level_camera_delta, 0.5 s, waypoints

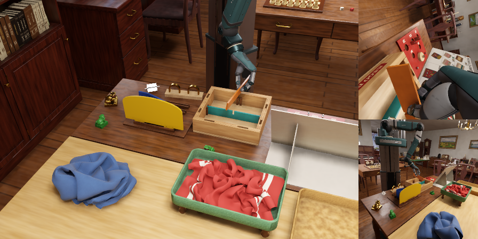R 209 841 1255, -29 86 -41, 87 6 -49, 1, tips 16 39 124, 20 54 125, 4 55 125. Base. Camera 972, -3 62 78, 100 5 0

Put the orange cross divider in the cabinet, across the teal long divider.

R500500500500500500501t502520492i500487495m500495498 B568504564
